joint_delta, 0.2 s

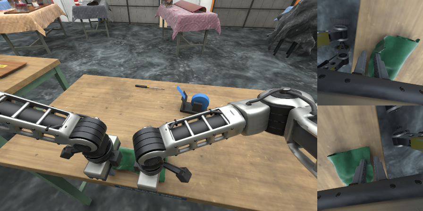R joints 76 9 -103 114 68 -84 26, 280 28 868, 6 -1 -100, -99 13 -6, 18. L joints 94 46 -124 132 67 -65 -6, 301 163 867, 5 -1 -100, 99 -12 5, 18. Torso joints 444. Base. Camera 123 4 1323, 73 3 -68, 5 -100 0

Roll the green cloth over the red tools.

R499499500501500500502500 L499498501502501498502500 B500500500
